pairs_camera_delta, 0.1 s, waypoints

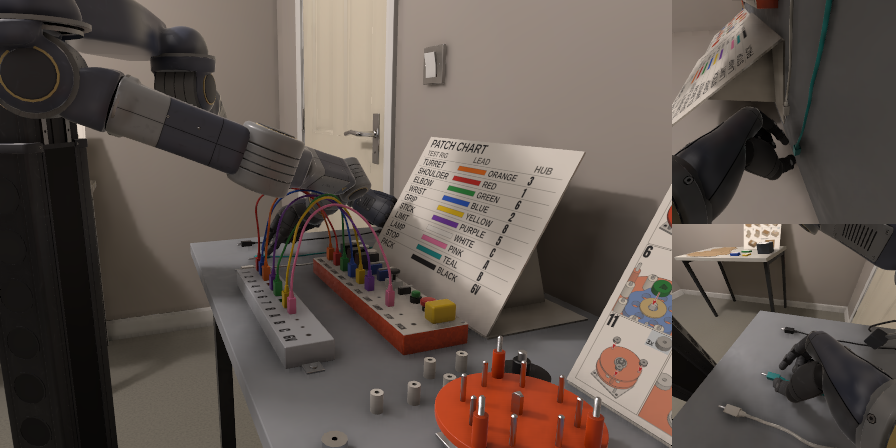R -145 49 1086, -58 81 -5, -36 -20 91, 6, tips 15 32 124, 16 62 125, 6 44 74, -10 40 66, -22 39 60. L 157 24 1198, 76 51 40, -35 -20 92, 8, tips 15 -30 124, 16 -63 126, 6 -44 74, -10 -40 66, -22 -39 60. Base. Camera 316, 0 -98 -22

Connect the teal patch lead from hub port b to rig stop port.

R: position x=-5 y=+10 z=+0 grip=-6 thumb thumb_x=+0 thumb_y=+4 thumb_z=+0 index index_x=+0 index_y=-3 index_z=+0 middle middle_x=+0 middle_y=+0 middle_z=+0 ring ring_x=+0 ring_y=+1 ring_z=-1 little little_x=+0 little_y=+0 little_z=+0 | L: position x=+2 y=+10 z=+3 rotation rx=+0.3 ry=+0.4 rz=-0.6 grip=-7 thumb thumb_x=+0 thumb_y=-4 thumb_z=+0 index index_x=+0 index_y=+6 index_z=+0 middle middle_x=+0 middle_y=+0 middle_z=+0 little little_x=+0 little_y=+0 little_z=+0 | base forward=+0 left=+0 turn_left=+0.0
